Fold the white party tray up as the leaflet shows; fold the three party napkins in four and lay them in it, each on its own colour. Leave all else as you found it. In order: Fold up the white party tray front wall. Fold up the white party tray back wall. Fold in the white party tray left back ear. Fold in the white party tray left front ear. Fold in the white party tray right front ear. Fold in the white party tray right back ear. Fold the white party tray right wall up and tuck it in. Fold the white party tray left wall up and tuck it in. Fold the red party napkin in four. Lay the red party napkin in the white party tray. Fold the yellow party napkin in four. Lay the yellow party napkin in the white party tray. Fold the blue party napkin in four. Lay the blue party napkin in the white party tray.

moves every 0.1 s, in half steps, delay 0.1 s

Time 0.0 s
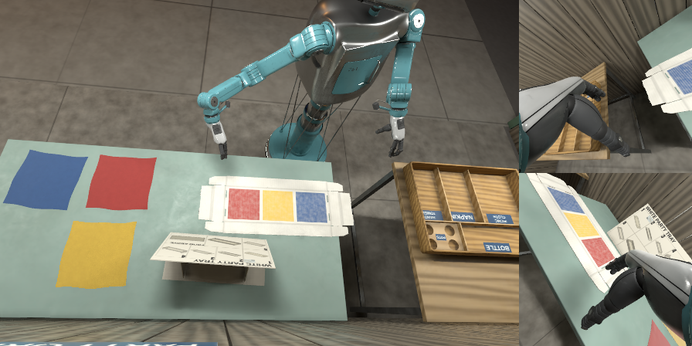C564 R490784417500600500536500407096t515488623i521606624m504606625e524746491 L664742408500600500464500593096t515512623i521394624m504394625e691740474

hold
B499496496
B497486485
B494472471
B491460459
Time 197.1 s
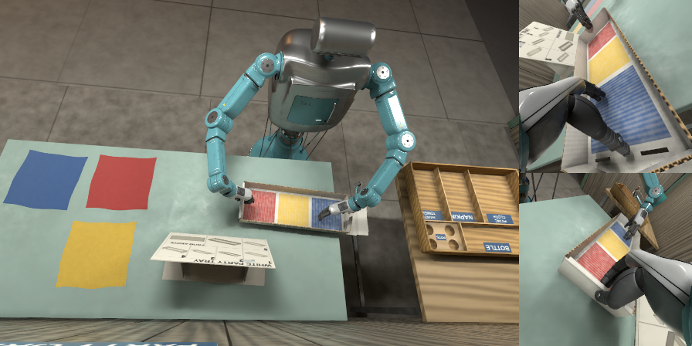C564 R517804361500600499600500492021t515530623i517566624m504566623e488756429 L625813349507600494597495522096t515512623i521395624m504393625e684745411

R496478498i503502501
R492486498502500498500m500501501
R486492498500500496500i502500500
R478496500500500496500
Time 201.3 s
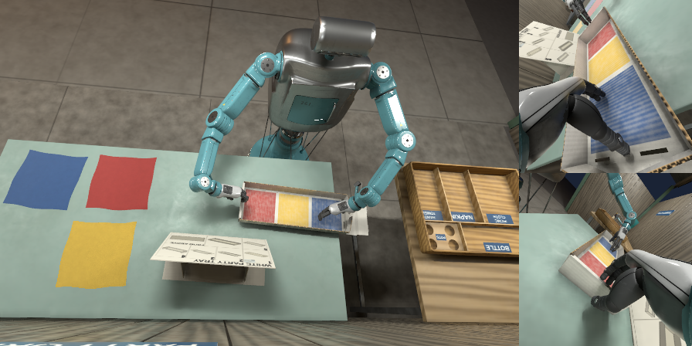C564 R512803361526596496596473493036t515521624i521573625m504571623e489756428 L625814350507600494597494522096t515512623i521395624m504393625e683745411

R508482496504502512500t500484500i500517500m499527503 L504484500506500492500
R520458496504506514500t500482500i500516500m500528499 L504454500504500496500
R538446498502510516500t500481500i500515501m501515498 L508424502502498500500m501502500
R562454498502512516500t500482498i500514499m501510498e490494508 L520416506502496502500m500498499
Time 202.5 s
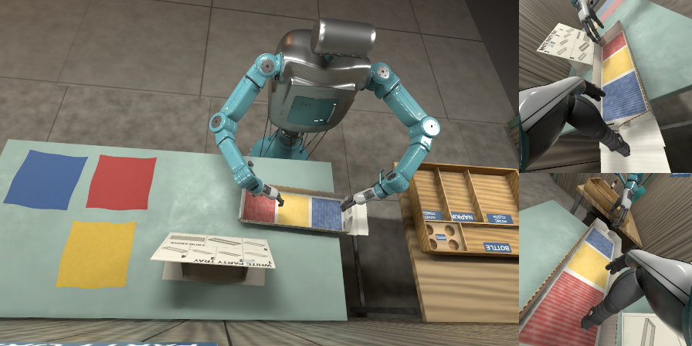C564 R546792358504600499596495473096t515488623i521605624m504606625e492758426 L646793357503600496594499534096t515512623i521395624m504393626e705733422

R576502492500510504500 L582500528498486504500
R578506494502510504500 L580502528498488504500
R578510494502510504500 L578504528498488504500
R576510492500510504500 L572506530498488506500
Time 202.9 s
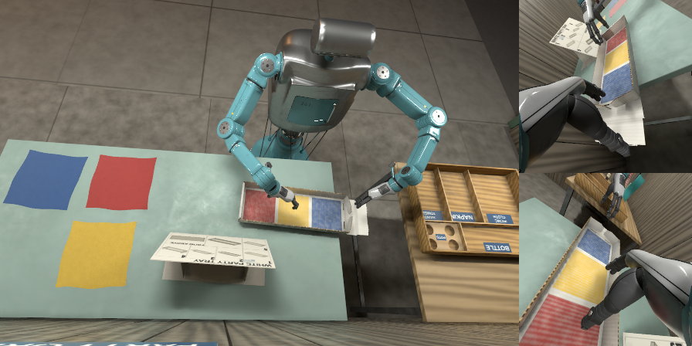C564 R563793357502600500594498466096t515488623i521605624m504606625e501760422 L663793362500600494590502543096t515512623i521395624m504393626e716732434

R576514492498508504500 L566508532496488506500
R576518494498508504500 L564514532496488504500
R576526492496508504500 L564522532496490504500
R574536492494506504500 L562528534496490506500
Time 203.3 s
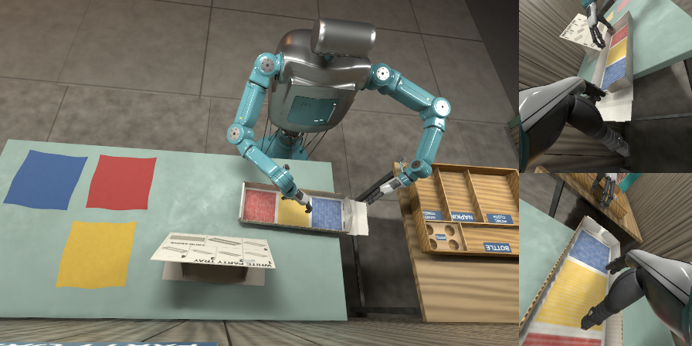C564 R579796355499600499592501460096t515488623i521605624m504606625e512761417 L677795369497600491586507551096t515512623i521395624m504393626e723730446

R564546494494504502500 L560534538496490506500
R546554498496504502500 L560540538496488504500
R526556502 L554538532496490504500
R512550502 L542530524498492502500
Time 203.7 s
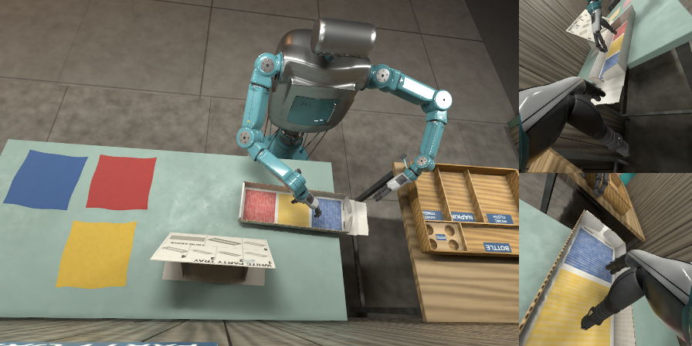C564 R590806354496600497590502457096t515488623i521605624m504606625e522764417 L690802376494599487581512557096t515512623i521395624m504393626e726729457

R504536502 L526518516498496502500
R500518500 L510510508
hold
hold
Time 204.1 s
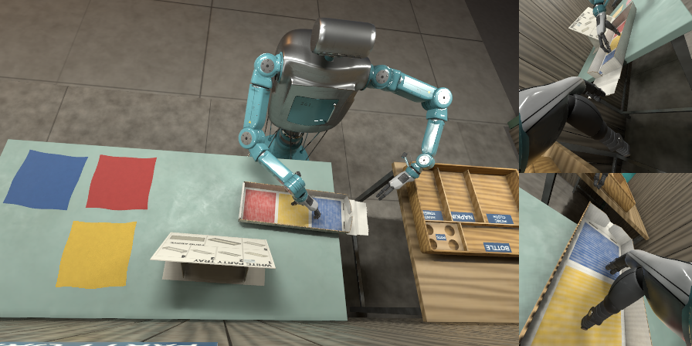C564 R591812354496600496590502457096t515488623i521605624m504606625e524766418 L694805379493599486580514559096t515512623i521395624m504393626e727728460

L500500500
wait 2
R500498502
hold
R500498502
hold
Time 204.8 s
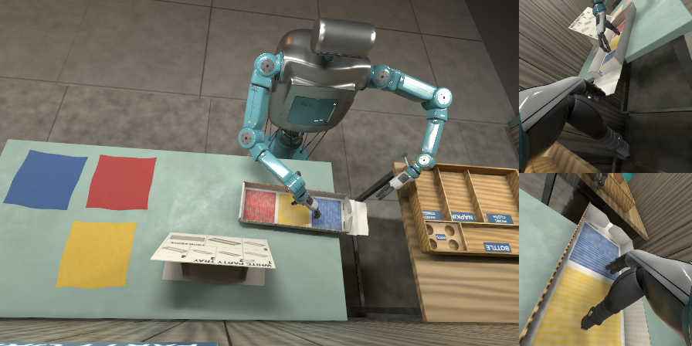C564 R591812354496600496590502457096t515488623i521605624m504606625e524766418 L694805379493599486580514559096t515512623i521395624m504393626e727728460

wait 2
Lt505497501i500498499
Lt533476501i501487494m500492499
Lt556446489i503477488m500481495
Lt553420469i504471481m500467487
